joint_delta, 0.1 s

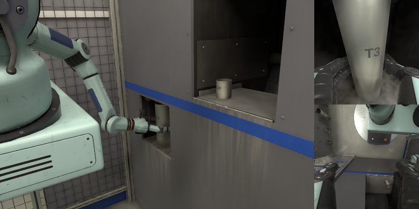R joints -25 -10 -3 107 -55 111 -103, 360 -250 755, 0 0 -100, 0 100 0, 152, tips 0 -92 177, 15 90 178, -15 90 178. L joints 49 86 7 82 -30 -73 94, 705 418 103, 97 -8 -24, -8 -100 1, 78, tips 0 51 177, 15 -49 178, -15 -50 178. Torso joints 530. Camera 92 -584 559, 48 83 -28, 86 -51 -5

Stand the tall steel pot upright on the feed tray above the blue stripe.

Rt500500500i500500500m500500500 L500498500503501500499484t500477496i500520497m500520497
